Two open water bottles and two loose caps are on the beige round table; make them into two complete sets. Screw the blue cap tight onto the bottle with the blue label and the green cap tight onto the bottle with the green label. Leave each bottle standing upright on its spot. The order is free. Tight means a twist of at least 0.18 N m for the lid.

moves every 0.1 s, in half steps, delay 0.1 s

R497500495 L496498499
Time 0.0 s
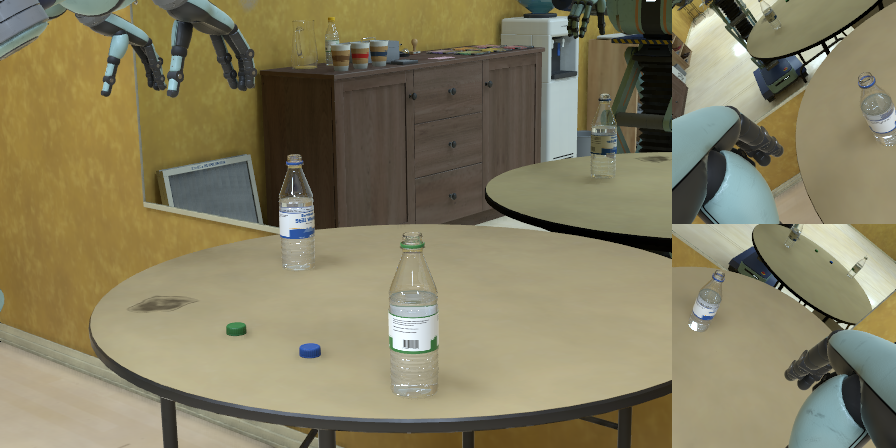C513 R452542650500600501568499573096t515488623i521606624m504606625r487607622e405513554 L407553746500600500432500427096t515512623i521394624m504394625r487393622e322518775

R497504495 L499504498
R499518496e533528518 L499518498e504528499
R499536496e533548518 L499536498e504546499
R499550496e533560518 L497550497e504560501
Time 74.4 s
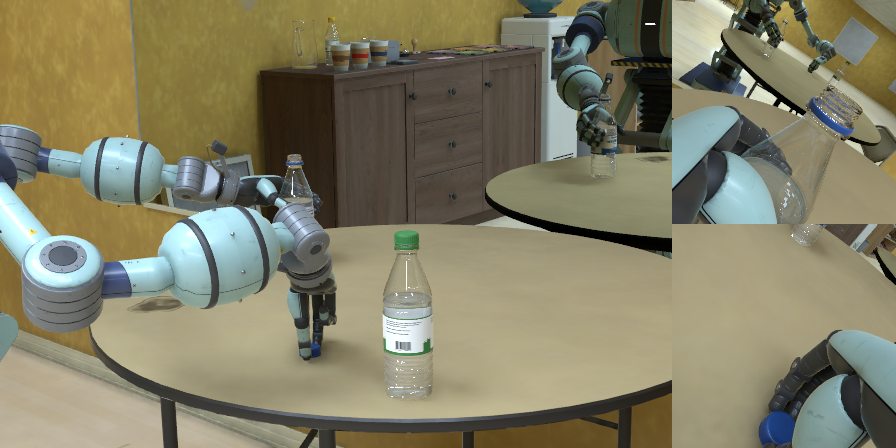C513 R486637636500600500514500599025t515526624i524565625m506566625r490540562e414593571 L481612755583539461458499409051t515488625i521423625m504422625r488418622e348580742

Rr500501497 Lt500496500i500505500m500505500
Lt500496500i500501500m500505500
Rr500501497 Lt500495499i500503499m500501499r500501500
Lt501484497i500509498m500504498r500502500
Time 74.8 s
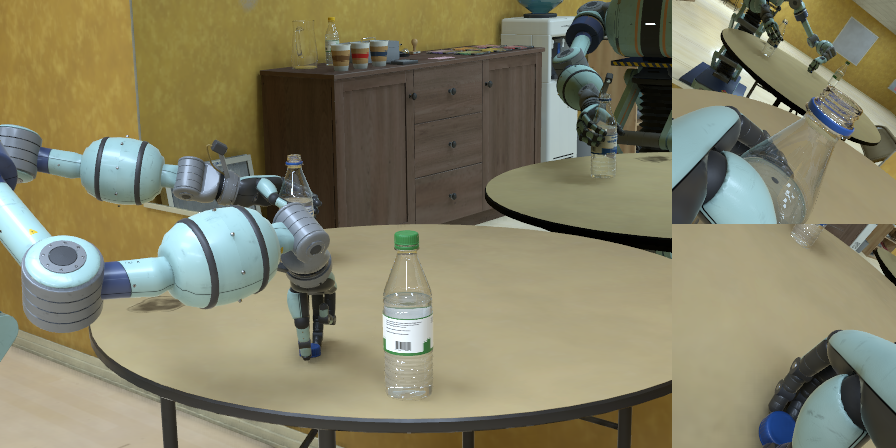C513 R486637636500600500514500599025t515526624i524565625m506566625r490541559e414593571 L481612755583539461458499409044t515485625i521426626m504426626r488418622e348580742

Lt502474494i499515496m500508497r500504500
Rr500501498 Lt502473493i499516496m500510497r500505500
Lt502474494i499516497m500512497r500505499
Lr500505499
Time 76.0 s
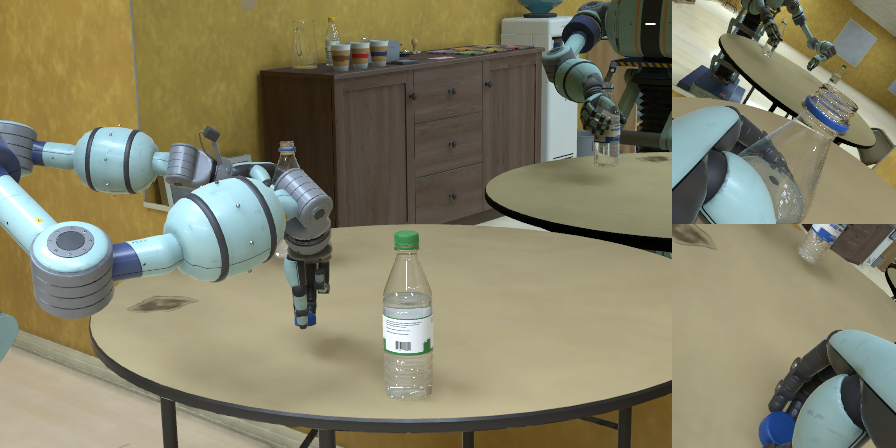C513 R484624639500600500501500600025t515526624i524565625m506566625r490542556e417589571 L477604750583539461458500409037t515480623i520429624m504427625r487420621e344578749

R457436549500440502500i499494498r500501500 L446494433500504500500e471532520
R457440549500440500500 L444498433500506500500e471530516
R459444543502444500500t500513497m500493497e555448546 L447498438e477526511
R461448540502448500500t501515496i499493498m500492497e550466557 L452498443500504500500e482522506
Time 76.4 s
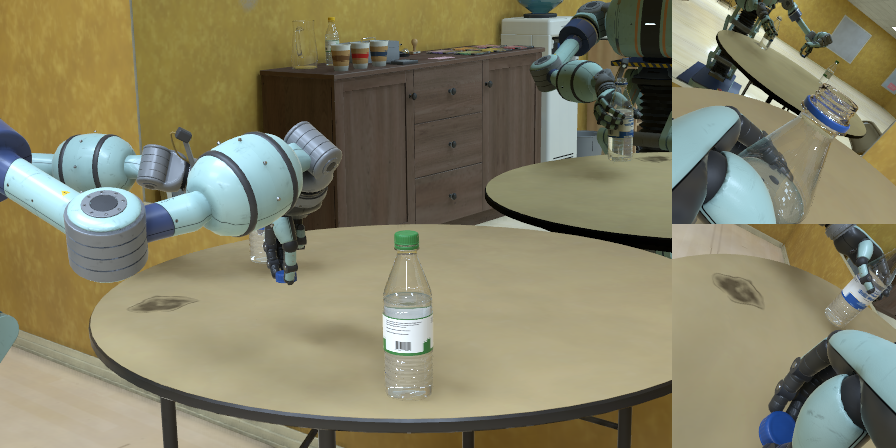C513 R477611650500600500461500592024t515526624i524564625m506566625r490543556e426580576 L467603738582539459455500411037t515480623i520429624m504427625r487420621e336585755

R465446541500448500500t501516496e549498580 L453500439500504500500e483522504
R463442549502444500500e549524604 L451498439500506500500e483520504
R460442554502442500500 L448500436e483522502
R463444553502444499500 L451498441502504500500e485518501
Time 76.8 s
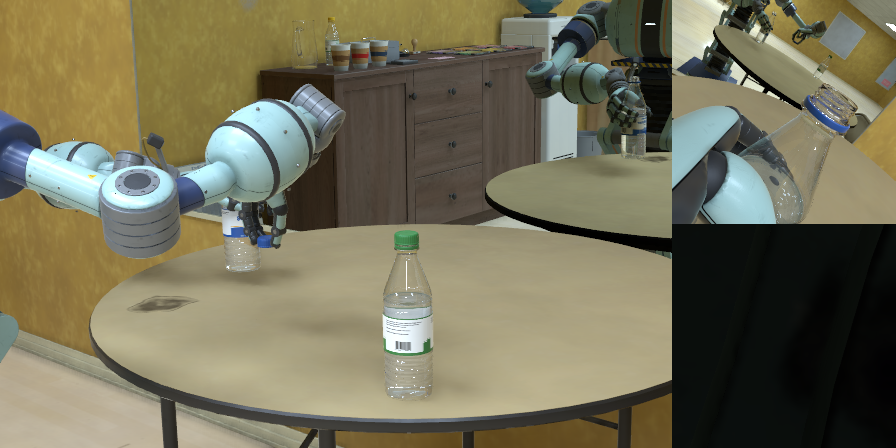C513 R470600660499600500429499570024t515526624i524564625m507566625r490543556e435575587 L457603726581539456453500412036t515480623i520429624m504427625r487420621e331591757

R464448547500448498500e537494602 L456500444502504500500e488516497
R467452543500450500500e536460581 L461498449500504500500e490514498
R467458541500450500500e533440568 L465506457500504500500e491516496
R467464541502452500500e528434562 L471514468t501475495e491516496
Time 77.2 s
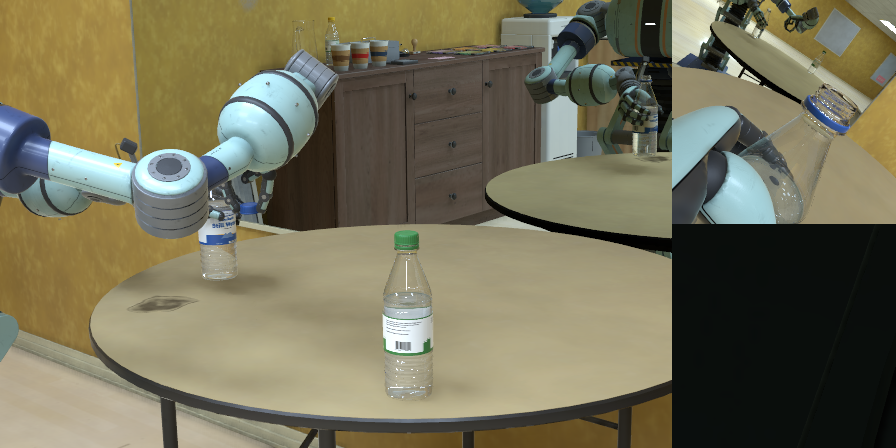C513 R463590671499600500408500538024t515526624i524564625m507566625r490543556e442572602 L448604715580539455451500413036t515480623i520429624m504427625r487420621e327595757

R467466543502452500500e523432565 L476518473e491516494
R466470545500450500500e521428573 L482520479e493514494
R464474545500448500500e516428578 L491524487502502500500e495512495
R462476546500446500500e510424585 L495524495e497508495
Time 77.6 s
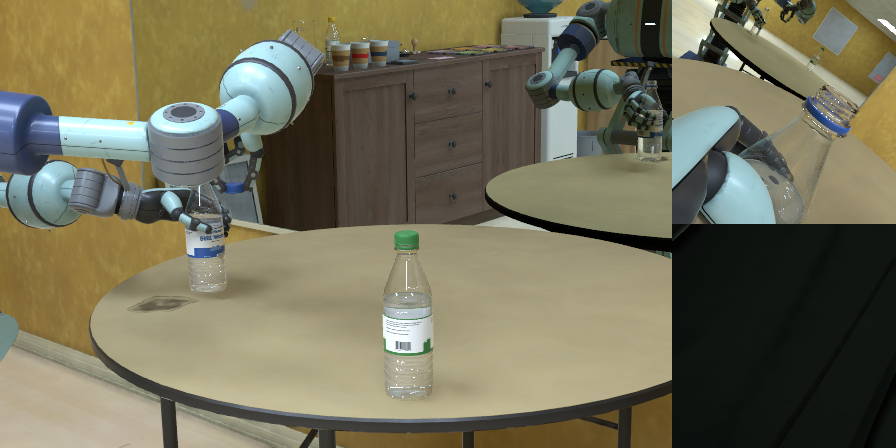C513 R456584680499600500400499503024t515526624i524564625m507566625r490543556e446558611 L444608711580539454450500413037t514480623i520430624m504427625r487420621e325599756

R461478552500442498500e503420591
R457478558500434498500t501514496i499494498e494412608 L497502497
R454478561500428500500t501512497i499495499m499494498e482408615
R452478562500428500500t501514496i499494498m499493497e472412625
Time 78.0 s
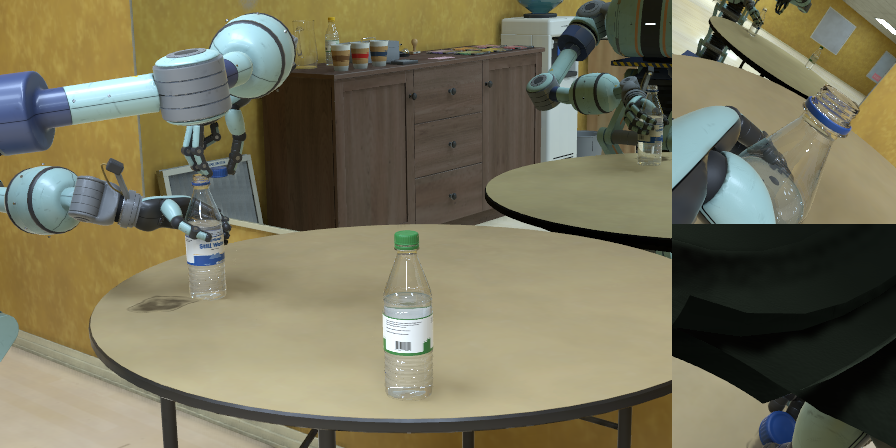C513 R448579692500600500409500459024t515526624i524564625m507566625r490543556e447540626 L444611711580539454450501413037t514480623i520430624m504427625r487420621e324601755

R452478562500428500500t501516496i499493498m499492497e459416626
R454480561500430500500t501514496i499494498m500493497e450428622
R458482556500436500500t500510498i499496499m500495499e446442610
R462484548500444500500e450462595
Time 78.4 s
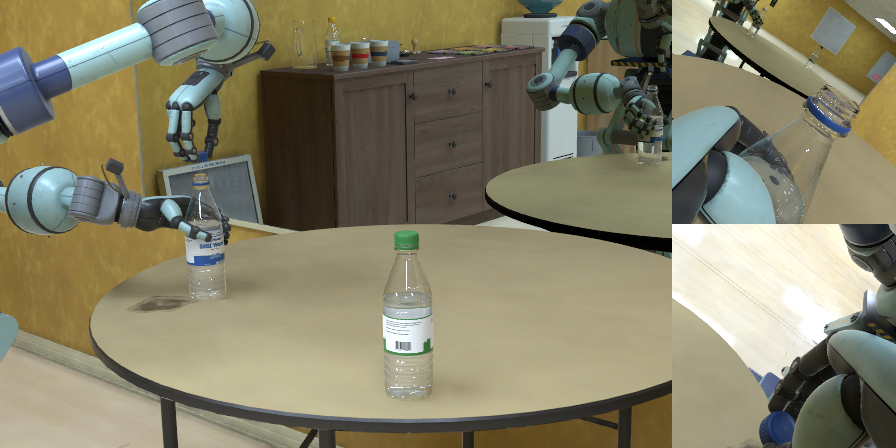C513 R439575706500600499441499419024t515526624i524564625m506566625r490543556e440521646 L444611711580539454450501413037t514480623i520430624m504427625r487420621e324601755

R471488536500456500500m500494498e457478576
R477490527500466500500i499495499e466490562
R486494515502478499500e479500544
R493496504
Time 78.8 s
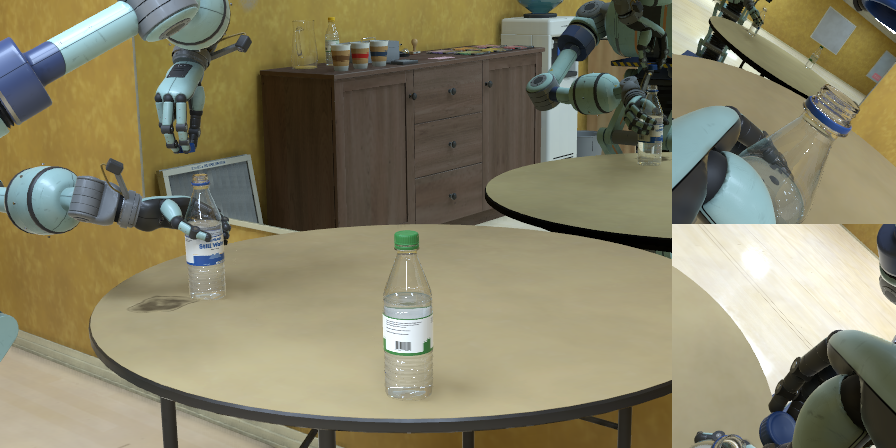C513 R434573714500600499468499405024t515526624i524565625m506566625r490543556e431513658 L444611711580539454450501413037t514480623i520430624m504427625r487420621e324601755

hold
hold
hold
hold
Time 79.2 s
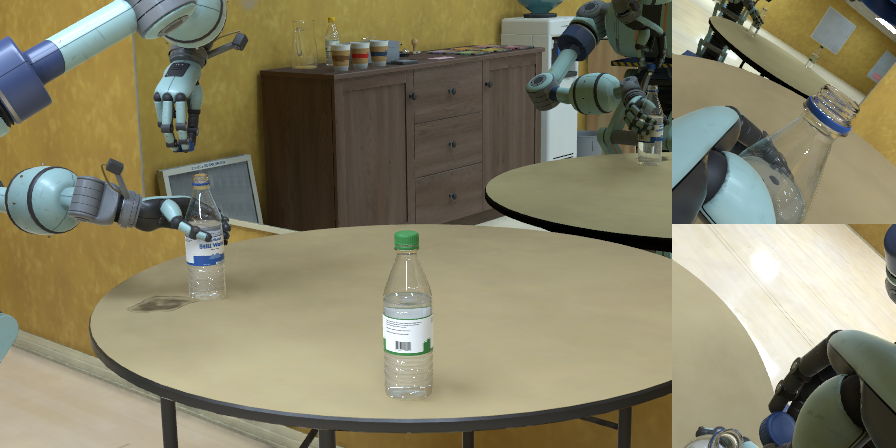C513 R433573714500600500470500405024t515526624i524564625m506566625r490543556e430512659 L444611710580539454450501414037t515480623i520430624m504427625r487420621e324601755

hold
L499500498499500494500
L497500497500500490500
L496502499500500492500
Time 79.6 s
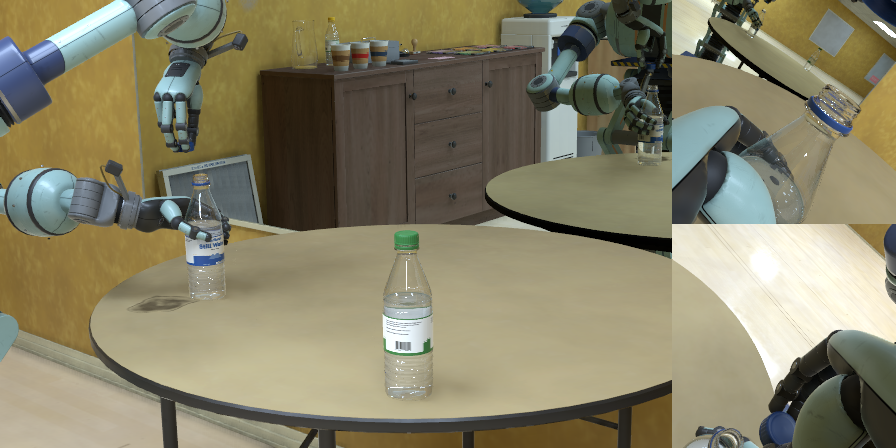C513 R433573714500600500470500405024t515526624i524564625m506566625r490543556e431512659 L444611710581537454450502413037t515480623i520429624m504427625r487420621e324601755

L499502498499500494500
hold
hold
L498500500500500498500
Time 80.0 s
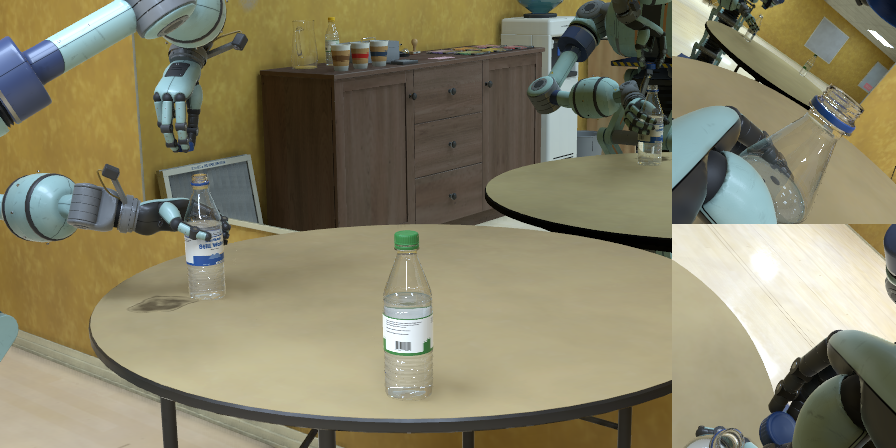C513 R433573714500600500470500405024t515526624i524564625m506566625r490543556e431512659 L444611710582534454450503414036t516480623i520429625m504428625r487421621e323603754

hold
L499502498
hold
hold
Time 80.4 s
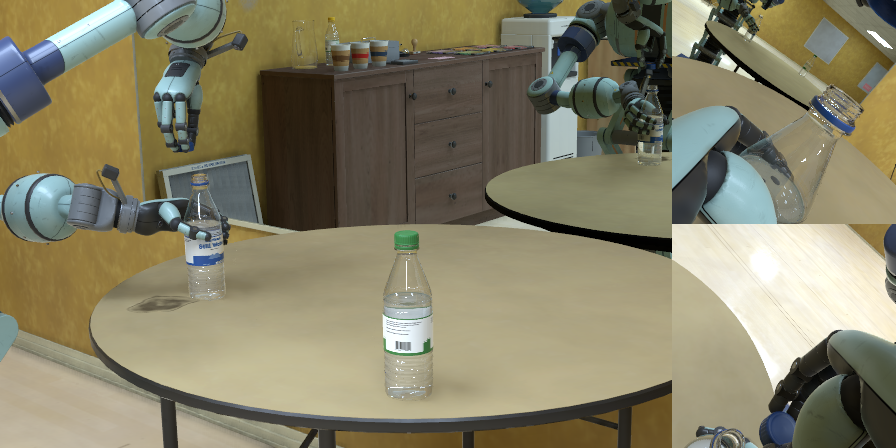C513 R433573714500600500470500405024t515526624i524564625m506566625r490543556e431512659 L444611710582534454450503414036t516480623i520429625m504428625r487421621e322604754

R509508498
R521520499500500502500
R525530498 Lt499475495i500515497r500505499
R524534495
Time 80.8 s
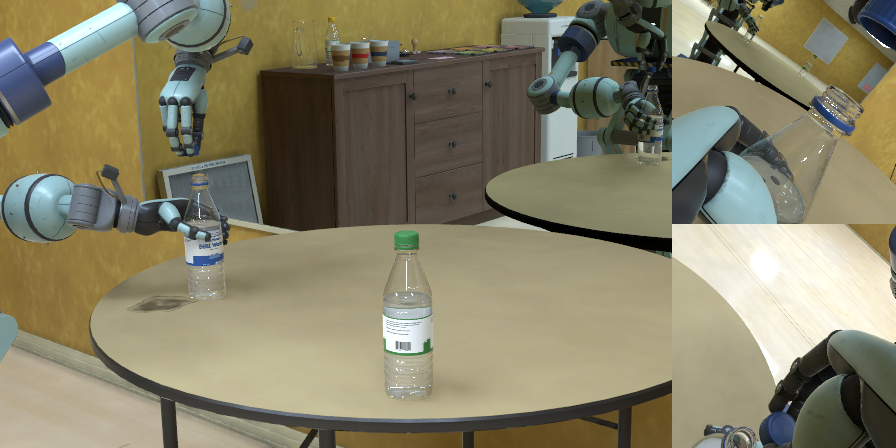C513 R436576715499600500470500405024t515526624i524564625m506566625r490543556e431513659 L443611710582534454450503414036t516480623i520429625m504428625r487421621e322604754

R515530496
R505524497
R499512498
Re493512527
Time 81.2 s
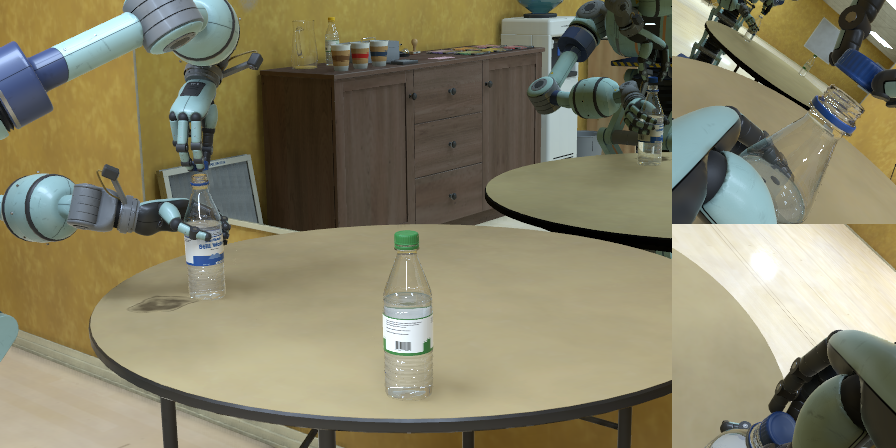C513 R439582715499600500470500405024t515526624i524564625m506566625r490543556e433517660 L444611710582534454450503414036t516480623i521429625m504428625r487421621e322604754

R499500498
hold
Lt498475494i500515497r501504500
R497500495
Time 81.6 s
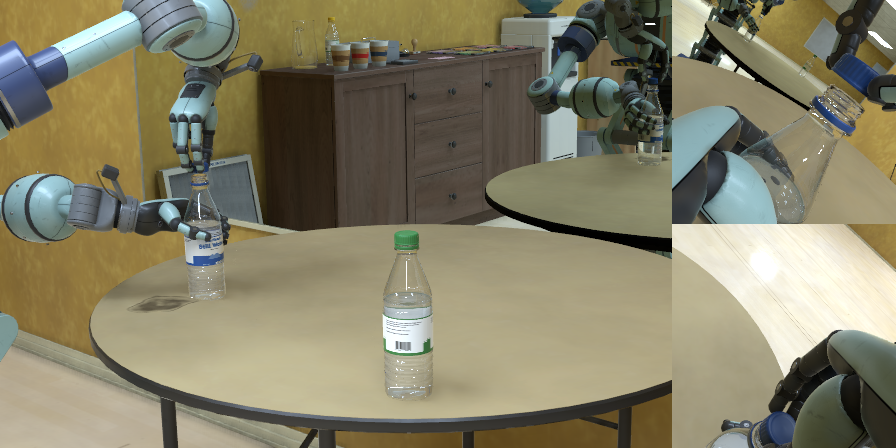C513 R439582715499600500470500405024t515526624i524564625m506566625r490543556e433517660 L444611710582534454450503414036t516480623i521429625m504428625r487421621e322604754

hold
R497504495
R499508496
R499510496
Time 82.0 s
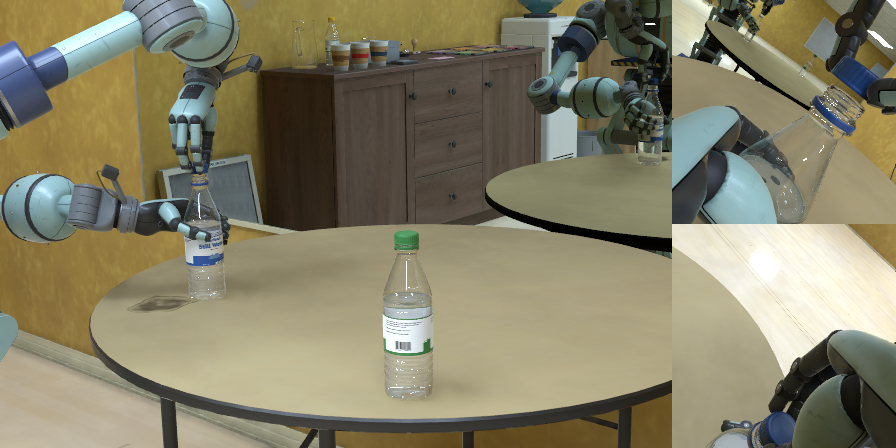C513 R439583714500600500470500405024t515526624i524564625m506566625r490543556e433517660 L443611710582534454450503414036t516480623i521429625m504428625r488421621e322604754

R499510498
R499510498
R497500497t501512497m500495499
Rt501515496i499495499m500495499
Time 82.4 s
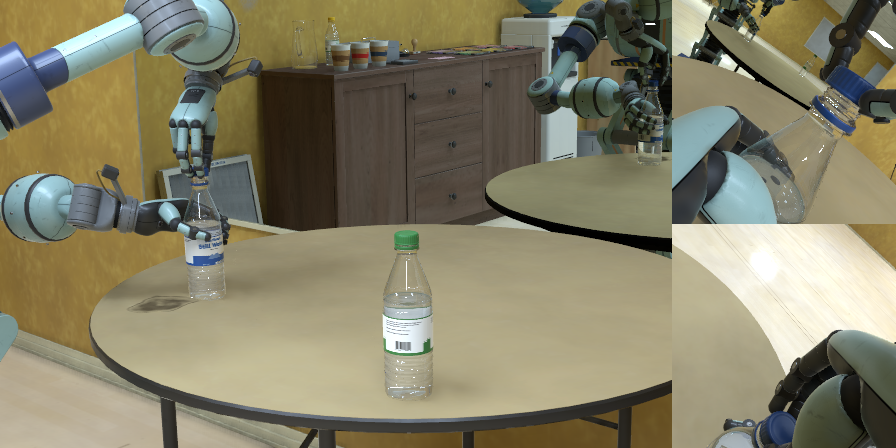C513 R439584714500600500470500405024t515525624i524564625m506566625r490543556e433518660 L443611710582534454450503413036t516480623i521429625m504428625r488421621e322604754

R499498498 Lt497476495m500510496r500505499
Rt501513496i499494498m500493497
hold
hold
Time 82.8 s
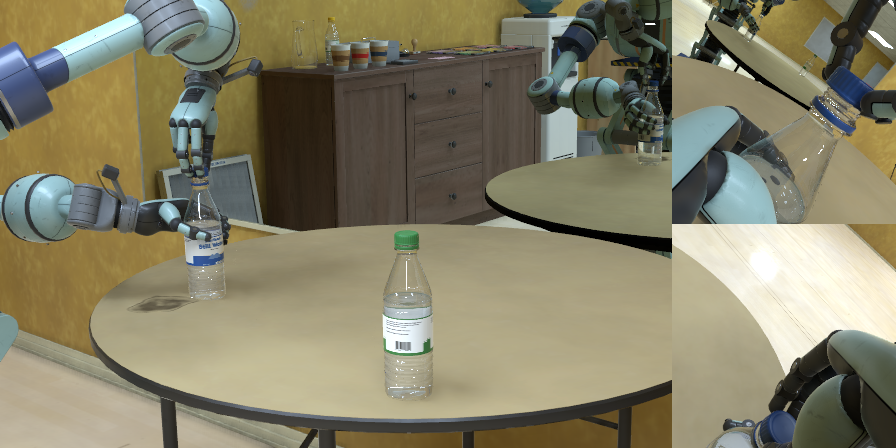C513 R439584714499600500470500405024t515527624i524564625m506566625r490543556e433518660 L444611710582534454450503414036t516480623i521429625m504428625r488422621e322604754

Rt500512497m500494498
R497500497t500510498i499496499m500495499
R495502497
R495502495
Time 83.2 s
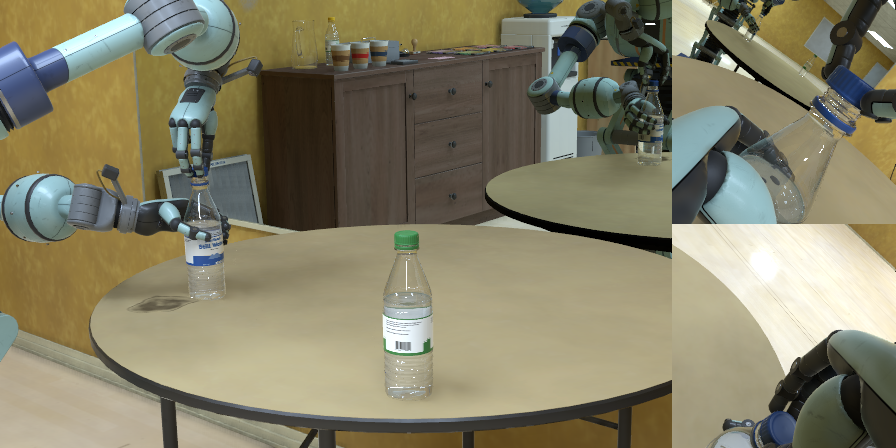C513 R439584714500600500470500405024t515526624i524564625m506567625r490543556e433518660 L444611710582534454450503414036t516480623i521429625m504428625r488422621e322604754

R498502493m500494498
R501502494 L500502500
R505502497
R504502501
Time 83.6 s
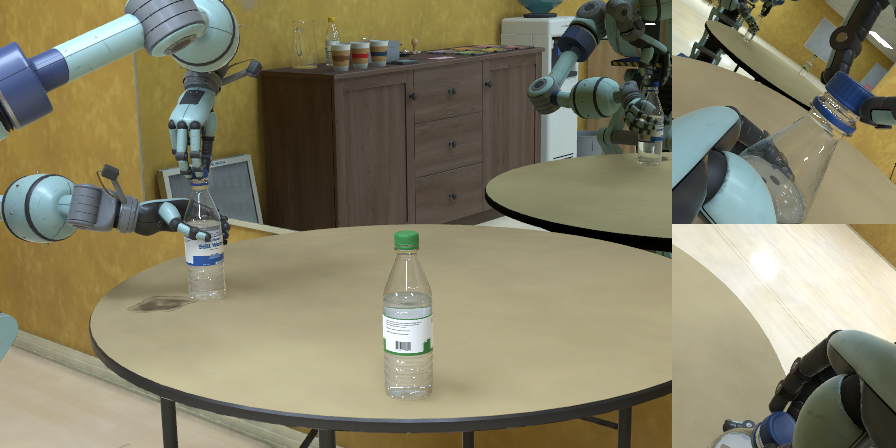C513 R439585713500600500470500405024t515526624i523565625m506566626r490543556e434518659 L444611710582533454450503414036t515480623i521429625m504428625r488422621e322604754

R501502504
R497502503
R493500502
R492500500t501511498i500495499
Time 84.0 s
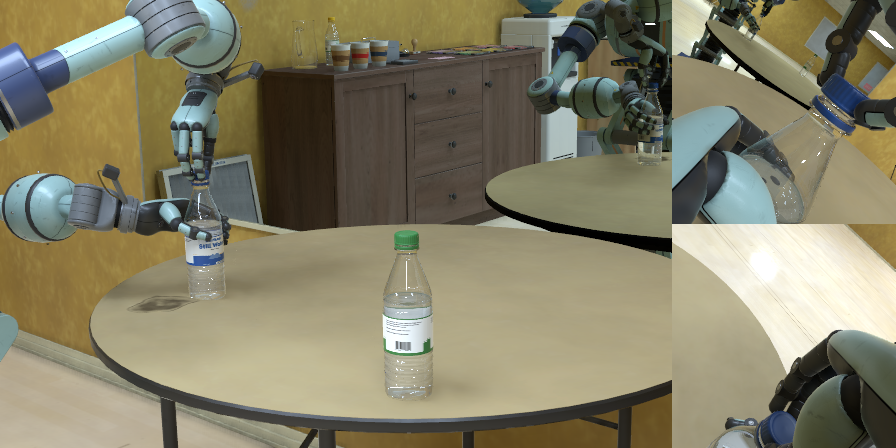C513 R439585714499600500470499405024t514526624i523565625m506567626r490543556e434519660 L444611711582534454450503413036t516480623i521429625m504428625r488422621e322604754

R491502496t501510498
R495502495t501512497i499494498m500493497
R499504496t501514496i499493498m500492497
R503504497t501515496m500491497
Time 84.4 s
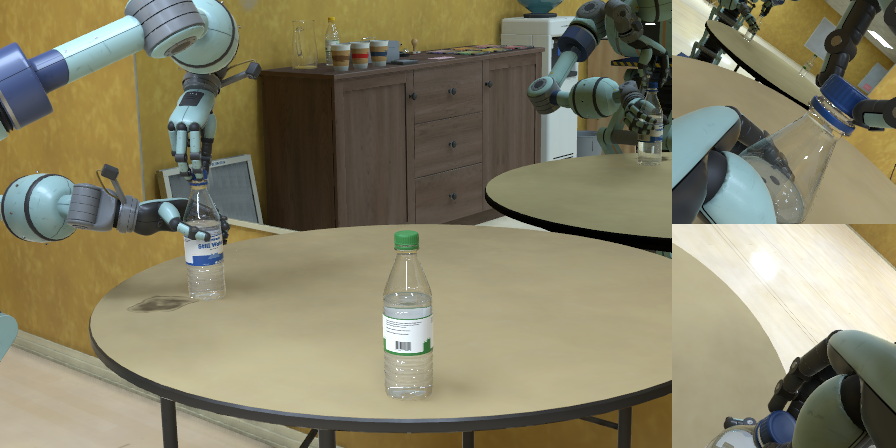C513 R438585714500600500470500405024t515526624i524564625m506567625r490543556e434519660 L443611710582533454450503414036t515480623i521429625m504428625r488422621e322604754

R501502496
Ri498493498
Rt501515496 Lt496475495m501510497
hold
